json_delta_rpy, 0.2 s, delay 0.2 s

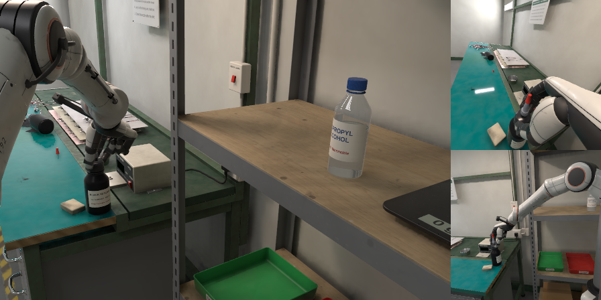R -225 801 163, -40 7 -91, -3 100 9, 34, tips 25 40 176, 34 95 177, 9 96 177, -14 58 82, -30 58 74. Camera 368 -183 625, -20 91 -36, 97 23 3

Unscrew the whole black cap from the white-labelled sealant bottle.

{"arm": {"position": {"x": -0.2, "y": -0.4, "z": -2.4}, "rotation": {"roll": 0.3, "pitch": -3.5, "yaw": 4.5}, "grip": 0.14, "ring": {"ring_x": -0.2, "ring_y": 1.5, "ring_z": -1.0}}}
